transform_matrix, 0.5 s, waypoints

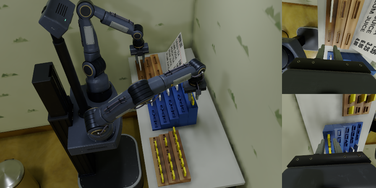R 579 -124 222, 0 0 -100, -100 0 0, 28. L 344 269 183, 0 0 -100, 100 0 0, 28. Base. Camera 267 -1039 1370, 3 66 -75, 99 -13 -8
right matrix: 0.001 -1.000 -0.003 0.579 -1.000 -0.001 0.005 -0.124 -0.005 0.003 -1.000 0.222; gripper: 0.028
left matrix: 0.000 1.000 -0.003 0.344 1.000 0.000 0.001 0.269 0.001 -0.003 -1.000 0.183; gripper: 0.028
base: 0.000 0.000 0.000

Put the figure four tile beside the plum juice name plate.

right matrix: -0.003 -1.000 0.002 0.528 -1.000 0.003 0.000 -0.198 0.000 -0.002 -1.000 0.242
left matrix: -0.006 1.000 0.003 0.344 1.000 0.006 -0.002 0.268 -0.002 0.003 -1.000 0.184
